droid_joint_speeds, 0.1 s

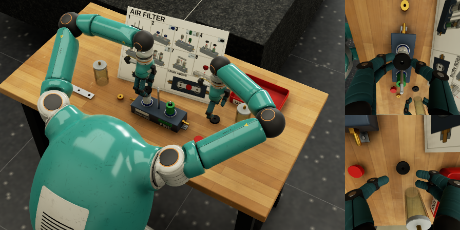R joints 130 75 -89 111 107 -84 62, 485 -192 902, 0 0 -100, 100 0 0, 53, tips 0 -37 136, 12 34 134, -12 34 134. L joints 131 57 -69 117 -67 95 91, 394 60 973, 0 0 -100, 100 0 0, 32, tips 0 25 146, 12 -23 146, -12 -24 146. Torso joints 355. Base. Camera -653 -660 2337, 55 32 -77, 50 -86 0

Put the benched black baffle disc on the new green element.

[0.00, -0.01, 0.00, 0.00, 0.00, 0.00, 0.01, 0.58, 0.000, -0.004, -0.011, 0.000, 0.000, 0.000, 0.000, 0.000, 0.000, -0.02, 0.05, 0.00, -0.01, -0.01, 0.01, -0.06, 0.86, 0.000, 0.000, 0.000, 0.000, 0.000, 0.000, 0.000, 0.000, 0.000, 0.000, 0.000, 0.000, 0.00]
